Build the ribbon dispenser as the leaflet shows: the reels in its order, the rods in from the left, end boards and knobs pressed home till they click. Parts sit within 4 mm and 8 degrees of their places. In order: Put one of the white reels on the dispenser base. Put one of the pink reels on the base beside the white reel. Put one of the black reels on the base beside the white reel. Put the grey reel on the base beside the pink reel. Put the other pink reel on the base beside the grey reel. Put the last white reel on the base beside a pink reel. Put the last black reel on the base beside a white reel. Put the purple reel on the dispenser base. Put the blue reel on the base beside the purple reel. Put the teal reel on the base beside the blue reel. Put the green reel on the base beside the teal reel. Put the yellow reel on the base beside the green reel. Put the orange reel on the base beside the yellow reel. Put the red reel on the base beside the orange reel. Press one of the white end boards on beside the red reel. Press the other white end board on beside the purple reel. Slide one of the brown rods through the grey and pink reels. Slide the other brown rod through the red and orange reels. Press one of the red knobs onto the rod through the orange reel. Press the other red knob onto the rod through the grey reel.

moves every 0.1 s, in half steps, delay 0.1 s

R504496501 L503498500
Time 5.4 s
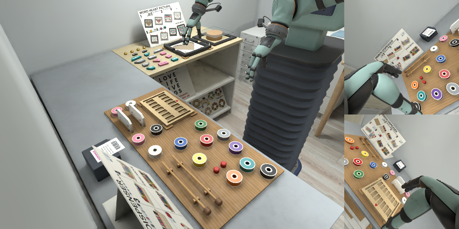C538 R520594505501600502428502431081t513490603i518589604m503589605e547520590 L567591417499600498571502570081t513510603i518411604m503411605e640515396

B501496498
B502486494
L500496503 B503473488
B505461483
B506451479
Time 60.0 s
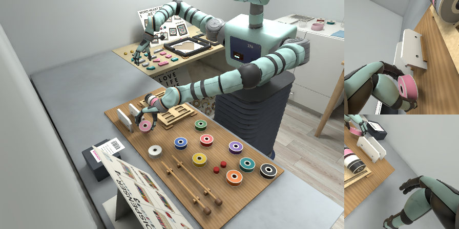C538 R454632538501600502419502442068t513499605i520580605m506579605e506582619 L463662438469592475593525474050t513493605i520430606m505429605e566601429

L521488525533480501500
L521488525534480499500
L521488525534480499500
L521490525531480499500t502487499i499507499
L524492524531478499500
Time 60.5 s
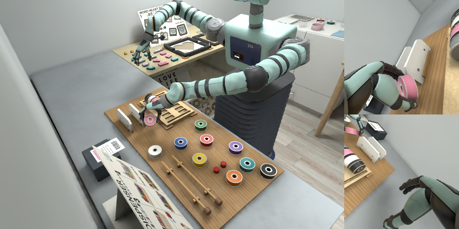C538 R454632538501600502419502442068t513499605i520580605m506579605e506582619 L469660447472596501596528504050t513493605i520430606m505430605e570602424

L521490525533478500500
L521492525533480501500
L521492525533480500500
L520492526534480499500e509512492
L520494526534480499500e508512493
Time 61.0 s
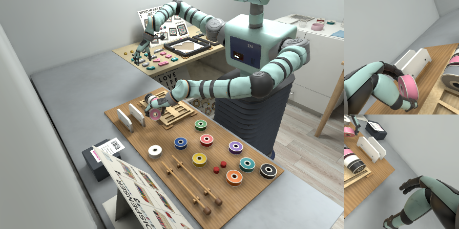C538 R454632538501600502419502442068t513499605i520580605m506579605e506582619 L473658454470593522593523529050t514493605i520430605m505430605e574606420

L522496527531480499500
L522496527531480499500
L520496526533478501500
L520498526533478501500t500486499
L520500526531480499500
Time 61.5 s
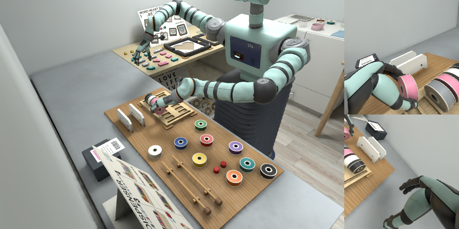C538 R454632538501600502419502442068t513499605i520580605m506579605e506582619 L478657463463581545583508555050t514493605i520430605m505430605e577613418

L519502528526484500500
L516504528518488499500
L512508527510494500500
L509510525
L506508515
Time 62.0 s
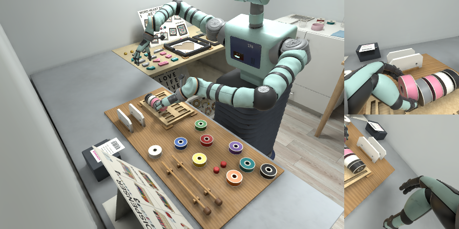C538 R454632538501600502419502442068t513499605i520580605m506579605e506582619 L480659470459576551579502561050t514493605i520430605m505430605e578620419

hold
hold
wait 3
L500496497
hold
hold
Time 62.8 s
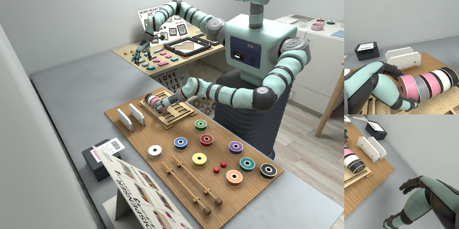C538 R454632538501600502419502442068t513499605i520580605m506579605e506582619 L480660470459576551579502561050t514493605i520430605m505430605e578620419

hold
L503504500t499486499
L502510501498502499500
L500510503
L499506504502500501500
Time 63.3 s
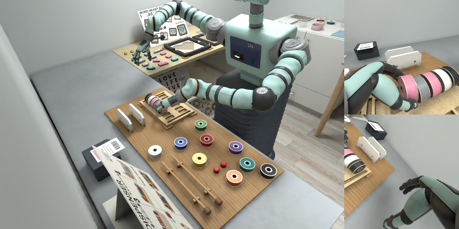C538 R454632538501600502419502442068t513499605i520580605m506579605e506582619 L480662471460577551580501560050t512493605i520430605m505430605e577621420

L503506500508500506500
L507508495511500509500t500490499i499505500m500505499
L507506495509500507500t500497500i500502500m500502500
L505504497506500505500t500501500i500499500m500499500
Lt500501500i500499500m500499500
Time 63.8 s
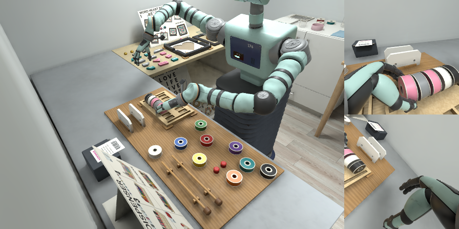C538 R454632538501600502419502442068t513499605i520580605m506579605e506582619 L480664470456571556580501560052t512494605i520430605m505429606e580626419

L503498500t500501500i500498500m500498500
Lt500502500i500497500m500497500
L503498500t500504500i500496500m500496500
Lt500503500i500496500m500496500
Lt500501500i500497500
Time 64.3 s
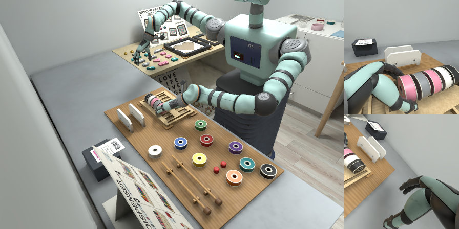C538 R454632538501600502419502442068t513499605i520580605m506579605e506582619 L480664470456570556580501560060t512498605i520425605m505425606e580626419

L504492498e497492498
L507474495e499480492
L509458489e503468487
L507456478492502497500
L505464468481504492500
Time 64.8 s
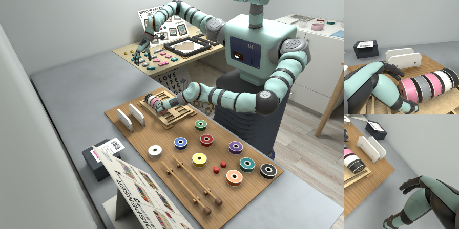C538 R454632538501600502419502442068t513499605i520580605m506579605e506582619 L481658467457572555580502560061t512498605i520424605m505424606e581620416

L500472462472506488500
L497478459468508485500t501501500i500499500m500499500
L496484456466508485500
L496488456464508484500i500499500
L496490456464508484500t500501500i500499500
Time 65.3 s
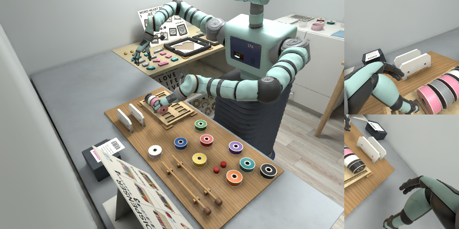C538 R454632538501600502419502442068t513499605i520580605m506579605e506582619 L480654457469588536584508554063t513498605i520423605m505423606e577605416

L495490458464508484500t500501500i500499500m500499500
L494492457464508484500i500499500
L494494457466506485500t500501500i500499500m500498500
L494496457466506485500i500499500
L494496457464508484500t500501500i500498500
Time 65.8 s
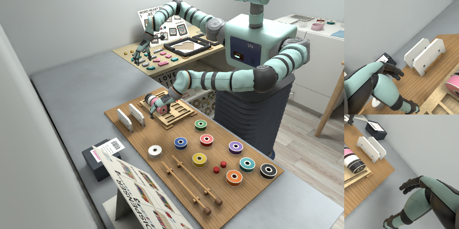C538 R454632538501600502419502442068t513499605i520580605m506579605e506582619 L478654442486599503590511543065t513500605i520422605m505421606e573598421

L494498459464508484500t500501500
L494498459466508485500e476490527
L495500458466508485500
L494500457464506484500
L495502458466506485500
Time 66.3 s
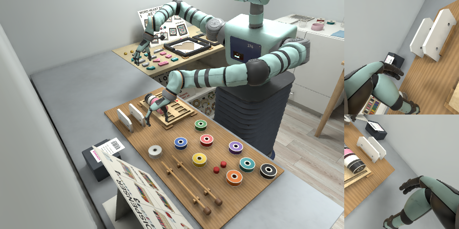C538 R454632538501600502419502442068t513499605i520580605m506579605e506582619 L477654431499597474594510533067t513501605i520420605m505421606e567596427

L495504458466508485500
L495504458466508485500
L495506461464508487500
L495510461463508486500
L495514461466508485500
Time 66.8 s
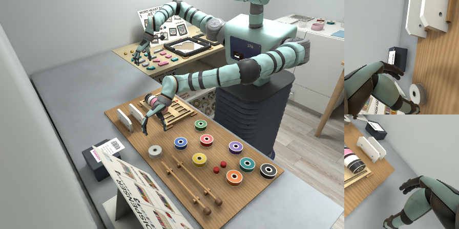C538 R454632538501600502419502442068t513499605i520580605m506579605e506582619 L474656417510580441597505523067t513501605i520420605m505421606e562600434

L497518465473506489500
L500522472482504494500
L501514483
hold
hold
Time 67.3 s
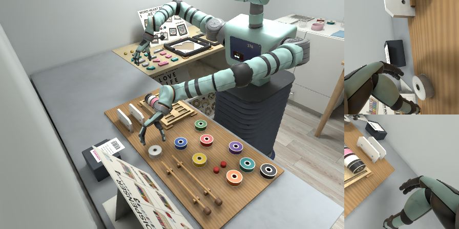C538 R454632538501600502419502442068t513499605i520580605m506579605e506582619 L473660410512570430598502519067t513501605i520420605m505421606e560605438

hold
L504496501500500500500
hold
L504508498
L505530491
L504538488
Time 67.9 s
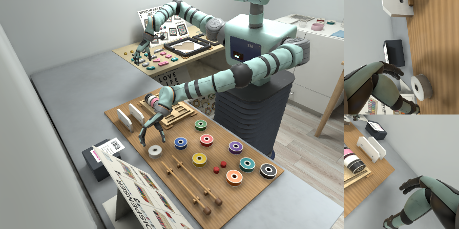C538 R454632538501600502419502442068t513499605i520580605m506579605e506582619 L473664409512570430598502519067t513501605i520420605m505421606e560607439

L505532491
L505522494t500499500
L507514495t500494501i500502501m500502500
L507508498t500498500i500502500
L506504499t500494500i500507500m500507500
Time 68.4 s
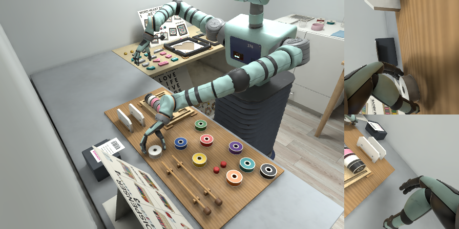C538 R454632538501600502419502442068t513499605i520580605m506579605e506582619 L474671407512570430598502519063t513498605i520422606m505423606e560612440

L504502498t500491499i500509499m500511499
Li500510500m500505500
Lt500497500i500504500m500505500
Lt499500500i500501500m500501500
Lt500494500i500503500m500504499
L508490506502500501500t500488499i500505500m500505499
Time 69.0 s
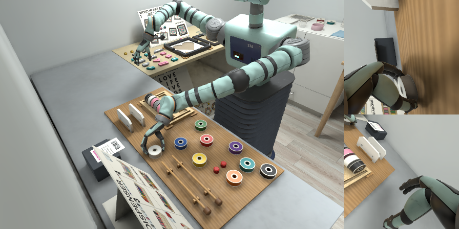C538 R454632538501600502419502442068t513499605i520580605m506579605e506582619 L473671407512570430598502519053t513494604i520428605m505429606e559613441

L510476516504500501500t501484499i500507500m500507499e502474488
L511466524512496504500
L514466531524494511500t501485499i500507500m500508499
L514470537532492515500
L514476537534490515500
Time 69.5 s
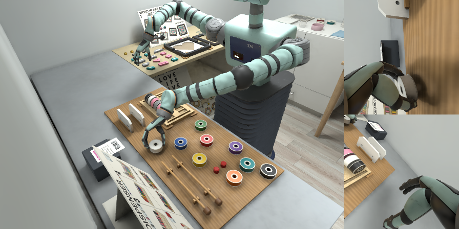C538 R454632538501600502419502442068t513499605i520580605m506579605e506582620 L475665415509581442597506523050t513492605i520429606m506429605e563604433

L513478536534490515500
L514480537536492516500
L514482537536492516500
L514484537537490514500
L514486537537490514500e520492478
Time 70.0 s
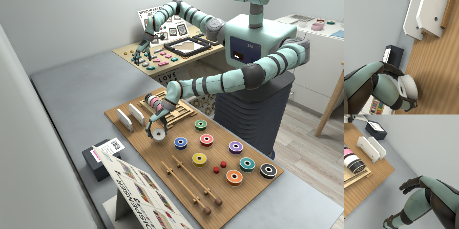C538 R454632538501600502419502442068t513499605i520580605m506579605e506582619 L478661425500595469594510533050t513492605i520429606m506429605e569600425

L516486538536492516500
L515486540536492516500
L513488538536492516500
L514490537534492515500
L515490535534492515500
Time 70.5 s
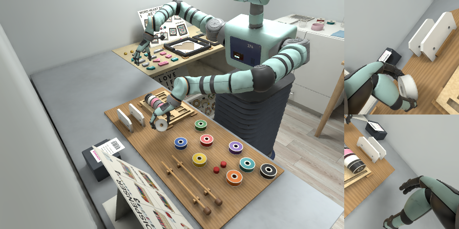C538 R454632538501600502419502442068t513499605i520580605m506579605e506582619 L480659437487599501589511544050t513492605i520429606m506429605e575600419

L514492537536492516500
L513494538536490516500
L513494538536490516500
L513496538535492517500
L515498540533492516500e519532489
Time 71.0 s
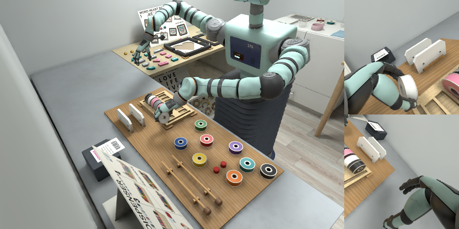C538 R454632538501600502419502442068t513499605i520580605m506579605e506582619 L483657448472591531583507555050t513492605i520429606m506429605e581607413

L513498541534492515500e516534492
L510500542530494514500
L510504542521496509500
L507508539512498504500
L504512534
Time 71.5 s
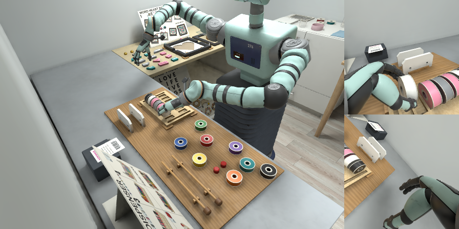C538 R454632538501600502419502442068t513499605i520580605m506579605e506582619 L485658460460577551580501561050t513492605i520429606m506429605e584616413

L503510525
L503504512
hold
hold
L503502500497500500500
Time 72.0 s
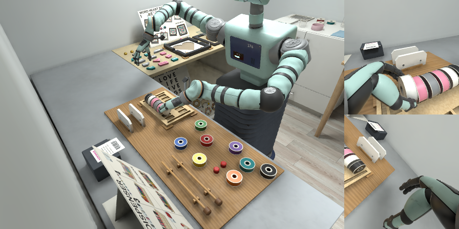C538 R454632538501600502419502442068t513499605i520580605m506579605e506582619 L485660465460576551579501561050t513492605i520429606m506429605e583618414

L500508500494498498500
L500508503
L500504503500500500500
L503506500506500505500
L507508495511500509500t501489499i499505499m499506499
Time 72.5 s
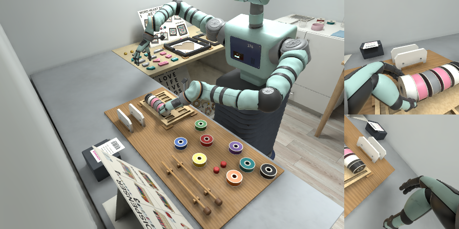C538 R454632538501600502419502442068t513499605i520580605m506579605e506582619 L484663465459575551579502561050t513492605i520429606m506429605e582620415

L508508493509500507500t501496500i500502500m500502500
L505504497506500505500t500501500i500499500m500499500
L504500498t500501500i500499500
Lt500502500i500498500m500498500
Lt500502500i500497500m500497500
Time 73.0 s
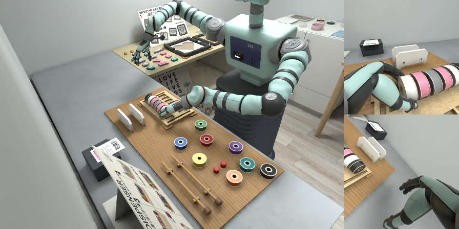C538 R454632538501600502419502442068t513499605i520580605m506579605e506582619 L485664464457572554579502561054t513494605i520427605m506428605e585624414

Lt500504500i500496500m500496500
Li500498500
L503494500i500499500
L507476495
L516456487t499500500e508464483
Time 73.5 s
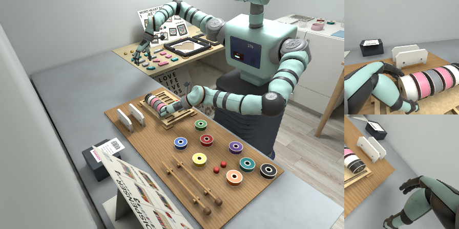C538 R454632538501600502419502442068t513499605i520580605m506579605e506582619 L485662464456572554579502561061t513498605i520424605m506424605e585623414

L535454469495500496500
L555464450489500491500
L568474439482500484500
L574480436475498477500t500501500i500499500m500499500
L574486436470498474500e541430477
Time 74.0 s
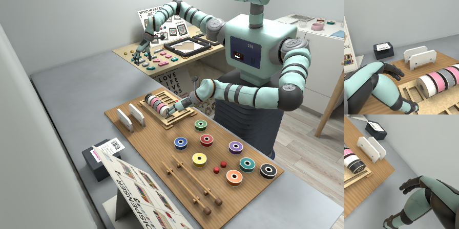C538 R454632538501600502419502442068t513499605i520580605m506579605e506582619 L499654450464583544578501562061t512498605i520424605m506424605e596608405

L572488435470500474500i500498500e538434484
L574492436470500474500t500501500m500499500e538444487
L575494437468498472500t500501500m500499500
L575496434468498472500i500499500
L575494434468500472500t500501500i500499500m500499500
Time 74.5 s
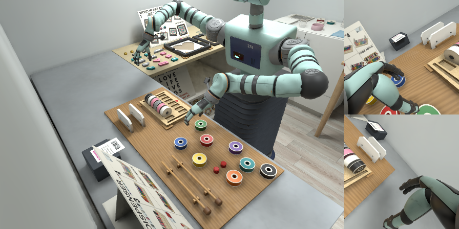C538 R454632538501600502419502442068t513499605i520580605m506579605e506582619 L522653430487598514578501563064t512499605i520422605m506422605e608594401

L574498436470500474500t500501500m500499500
L574498436469498475500t500502500i500499500m500498500
L575502434468498472500t500501500
L572502435468498472500
L572502435470498474500
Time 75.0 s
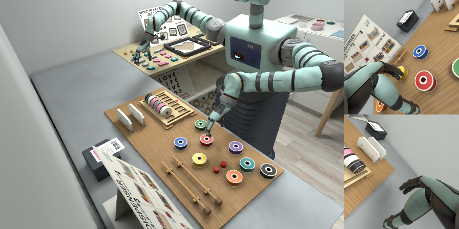C538 R454632538501600502419502442068t513499605i520580605m506579605e506582619 L540654413508599489577501564067t512501605i520421606m506420605e619588400

L574504436468498472500e528488500
L574506436467498474500e528488500
L575506434467498474500
L575508434470498474500
L572510435470498474500
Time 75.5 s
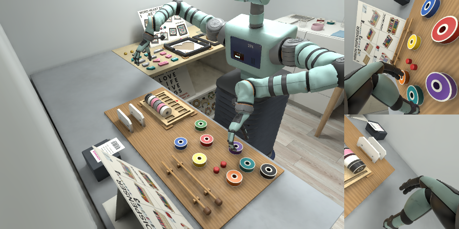C538 R454632538501600502419502442068t513499605i520580605m506579605e506582619 L562656392532586460576501565067t512501605i520421606m506420605e628586400

L570514438469498475500
L565516444470498476500
L553518455478498483500
L538518469487500490500
L522512485
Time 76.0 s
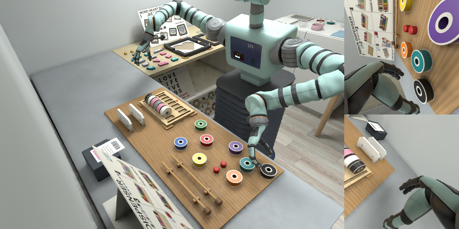C538 R454632538501600502419502442068t513499605i520580605m506579605e506582619 L576660380545571446576502565067t512501605i520421606m506420605e634589400

hold
hold
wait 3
L500498500
hold
hold
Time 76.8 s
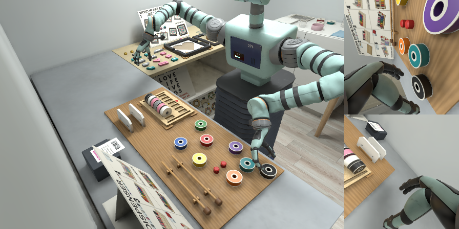C538 R454632538501600502419502442068t513499605i520580605m506579605e506582619 L576661379545570445576502565067t512501605i520421606m506420605e635590400

hold
L505518497
L508536493
L508536493
L508526496500500500500t500498500i500502500m500503500
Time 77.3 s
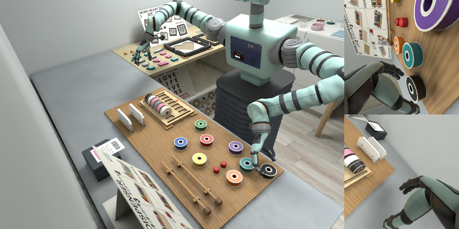C538 R454632538501600502419502442068t513499605i520580605m506579605e506582619 L578668378545570445576502565067t512501605i520421606m506420605e634593399

L507518498t500497500i500501500m500502500
L504512498t500492501i500503500m500504500e488500498
L503506500t500496500i500504500m500504500e490500500
L502502501t500492500i500509500m500509500
Lt500493499i500505500m500505500
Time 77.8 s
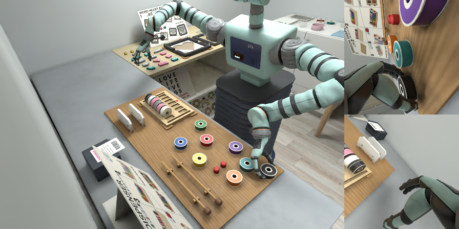C538 R454631538501600502419501442068t513499605i520580605m506579605e506581619 L578671378545570445576502565055t513494605i520426606m506426605e633594399

Lt500497500i500504500m500505500
Lt500501500i501500500m500501500
Lt500496500i500503500m500504499
L499494502502500501500t500489499i500505500m500505499
L488468511506500505500t501485499i500507500m500507499
L476440524513500510500
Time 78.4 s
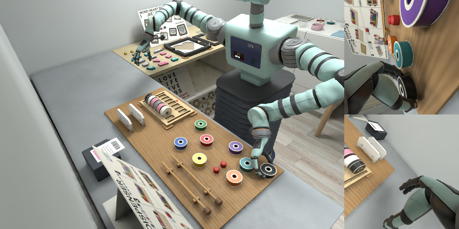C538 R454632538501600502419502442068t513499605i520580605m506579605e505582619 L576667379543573448576502565051t513492605i520429605m506429605e633592399

L456434542522502517500t501486499i500507500m500508499
L440440557528502522500
L430450562530502524500
L428460565530502524500m499508499
L425468568531502525500e463488501
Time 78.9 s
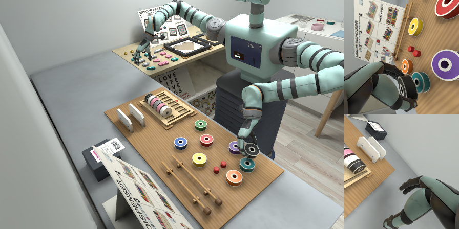C538 R454632538501600502419502442068t513499605i520580605m506579605e505582619 L560655394527590466577501564050t513492605i520429606m506429605e631586400

L425474568531502525500e456488504
L425478568531502525500
L424482570530502526500
L424484570530502526500
L424490567531502525500
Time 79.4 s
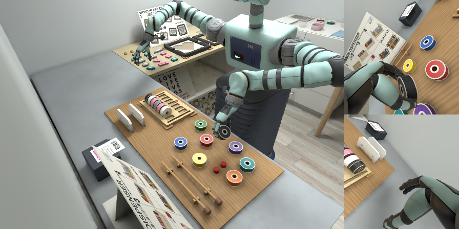C538 R454632538501600502419502442068t513499605i520580605m506579605e506582619 L536650416503600496578500563050t513492605i520429606m505429605e619585400

L424492567531502525500
L422496569532502528500
L421500570532502528500
L420502569530502526500e444534509
L422506569530500526500e444540512
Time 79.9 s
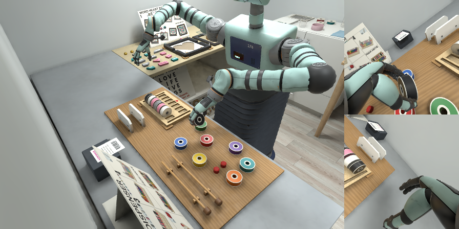C538 R454632538501600502419502442068t513499605i520580605m506579605e506582619 L513649435480595524579500562050t513492605i520429606m505429605e605592402

L426510571532500528500e446552513
L427516570532502528500
L428524565530502526500
L438530558525502523500
L453534550521500519500
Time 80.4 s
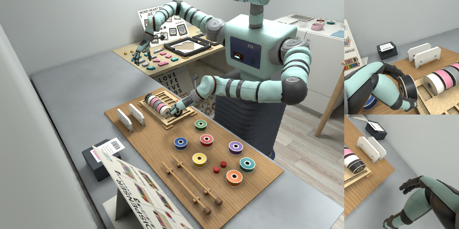C538 R454632538501600502419502442068t513499605i520580605m506579605e506582619 L494654453464581547580501561050t513492605i520429606m505429605e592608407

L469532536513500513500
L481528523
L493516512
Lt500486498i499507499m501508499
hold
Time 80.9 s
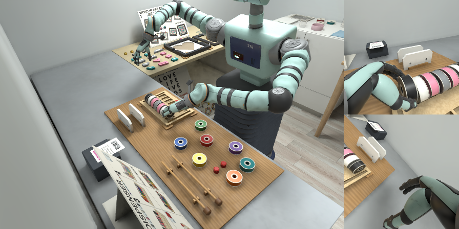C538 R454632538501600502419502442068t513499605i520580605m506579605e506582619 L489660458460576551580502561050t513492605i520429606m505429605e588617410

hold
hold
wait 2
L506498499
hold
L503496500
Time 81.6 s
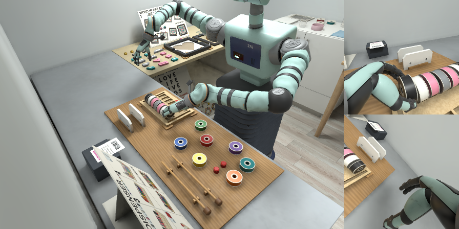C538 R454632538501600502419502442068t513499605i520580605m506579605e506582619 L489660458460576551579502561050t513492604i520430605m506429605e588617410

hold
hold
L502500501494498495500
L499504502489498491500
L498502503
L499502504
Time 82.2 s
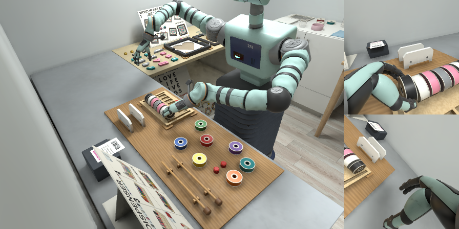C538 R454632538501600502419502442068t513499605i520580605m506579605e506582619 L489661459462580547579502561050t513492604i520430605m506429605e586615411

L503506500506500505500
L507510495511500509500t501489499i499504500m499505499e514520496
L507508495509500507500t500496500i500501500m500502500
L505504497506500505500t500501500i500499500m500499500
Lt500501500i500499500
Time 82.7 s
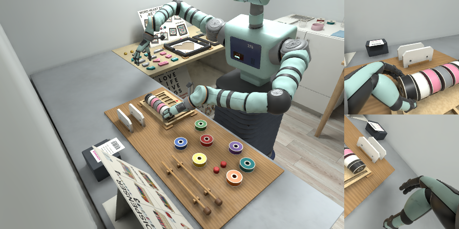C538 R454632538501600502419502442068t513499605i520580605m506579605e506582619 L489664458459575552579501561052t512493604i520429605m506429605e588619411

Lt500502500i500498500m500498500
Lt500502500i500497500m500498500
Lt500505500i500495500m500495500
Lt500504500i500496500m500496500
Lt500502500i500498500
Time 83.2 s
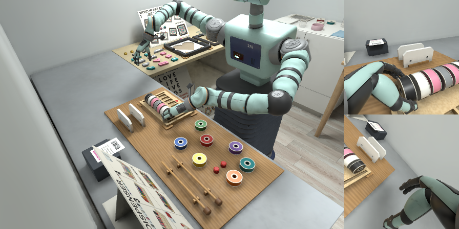C538 R454632538501600502419502442068t513499605i520580605m506579605e506582619 L489664458458574552579501561060t512497604i520425605m506425605e588619411

L504494498
L508476493
L514456488m499500500
L529454480489502494500
L542462470477504487500
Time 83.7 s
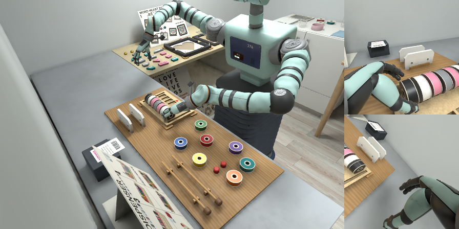C538 R454632538501600502419502442068t513499605i520580605m506579605e506582619 L491658456459575551579502561062t512498604i520423605m506423605e591613408

L550472466470504484500
L556482465467506481500t500501500i500499500m500499500e520436488
L557488464465506480500
L558490462466506478500
L558492462466506478500i500499500
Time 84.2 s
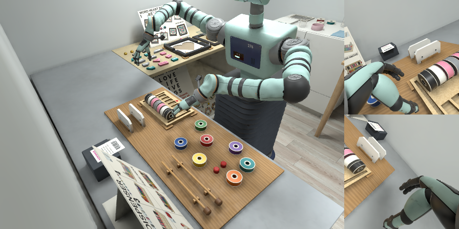C538 R454632538501600502419502442068t513499605i520580605m506579605e506582619 L505654446474592528582506557063t512499604i520423605m505423605e597598404

L557494464465506480500t500501500i500499500m500499500
L559496465465506480500
L557496464466506478500t500502500i500499500m500498500
L557498464466506478500i500499500
L557502464465506480500i500499500
